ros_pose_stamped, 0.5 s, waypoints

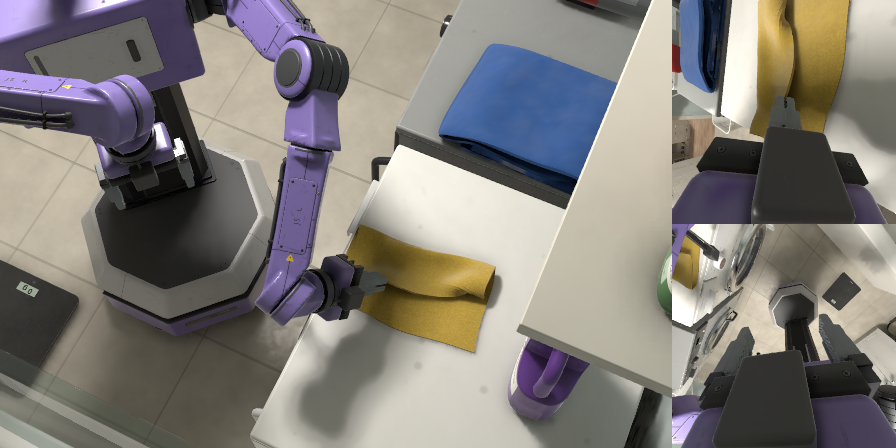R 423 33 296, 0 0 -100, 0 -100 0, 94. L 586 322 48, -11 75 -65, 54 -51 -67, 2. Camera 1083 123 1448, -40 11 -91, 33 94 -3
right_pose: {position: {x: 0.4228, y: 0.0329, z: 0.2963}, orientation: {x: -1.000, y: 0.000, z: 0.000, w: 0.000}}
right_gripper: {position: 0.0940}
left_pose: {position: {x: 0.5860, y: 0.3218, z: 0.0485}, orientation: {x: -0.866, y: -0.278, z: -0.070, w: 0.410}}
left_gripper: {position: 0.0023}

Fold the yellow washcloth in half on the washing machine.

right_pose: {position: {x: 0.4228, y: 0.0330, z: 0.2963}, orientation: {x: -1.000, y: 0.000, z: 0.000, w: 0.000}}
left_pose: {position: {x: 0.5860, y: 0.3217, z: 0.0485}, orientation: {x: -0.866, y: -0.278, z: -0.070, w: 0.410}}
left_gripper: {position: 0.0000}
